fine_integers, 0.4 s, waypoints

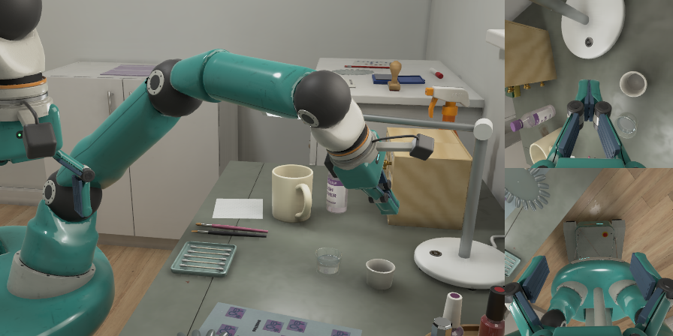R 480 33 935, 0 0 -100, 0 -100 0, 96. L 557 525 864, 1 63 -78, 43 -71 -56, 0. Camera 1049 -83 1189, -77 55 -33, 58 81 0
48006,3269,93491,-31411,0,8,9599,55729,52539,86357,-24159,-5433,-1999,0

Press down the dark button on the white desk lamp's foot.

47987,3274,93497,-31415,1,8,9600,57213,56500,83201,-23117,-5952,-2223,17
